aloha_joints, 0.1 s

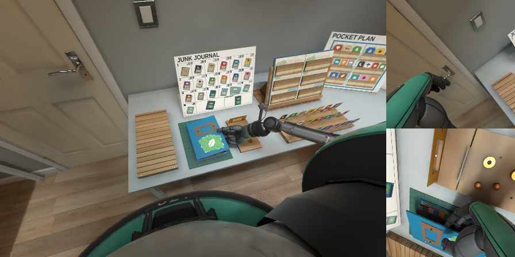R joints -6 67 -29 104 101 -34 105, 391 -232 34, 40 90 -17, 3 -20 -98, 16, tips 15 32 124, 24 63 125, 7 62 125, -10 40 63, -22 39 56. L joints 104 70 -57 116 86 -102 43, 407 274 507, 0 0 -100, -100 0 0, 96, tips 15 12 123, 21 -106 124, 4 -106 125, -13 -107 122, -28 -104 102. Torso joints 358. Base. Head -14 54. Camera 83 -18 578, 54 -14 -83, -25 -97 1
[1.809, 1.218, -1.003, 2.017, 1.505, -1.775, 0.750, 1.00, 0.015, 0.012, 0.123, 0.021, -0.106, 0.124, 0.004, -0.106, 0.125, -0.013, -0.107, 0.122, -0.028, -0.104, 0.102, -0.098, 1.176, -0.499, 1.807, 1.759, -0.588, 1.836, 0.16, 0.015, 0.032, 0.124, 0.024, 0.063, 0.125, 0.007, 0.062, 0.125, -0.010, 0.040, 0.063, -0.022, 0.039, 0.056, 0.358, 0.000, 0.000, 0.000, -0.249, 0.947]

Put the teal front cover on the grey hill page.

[1.810, 1.218, -1.003, 2.018, 1.505, -1.775, 0.751, 1.00, 0.015, 0.012, 0.123, 0.021, -0.106, 0.124, 0.004, -0.106, 0.125, -0.013, -0.107, 0.122, -0.028, -0.104, 0.102, -0.134, 1.200, -0.472, 1.809, 1.806, -0.583, 1.796, 0.17, 0.015, 0.032, 0.124, 0.024, 0.063, 0.125, 0.006, 0.062, 0.125, -0.010, 0.040, 0.065, -0.021, 0.038, 0.057, 0.358, 0.000, 0.000, 0.000, -0.249, 0.947]
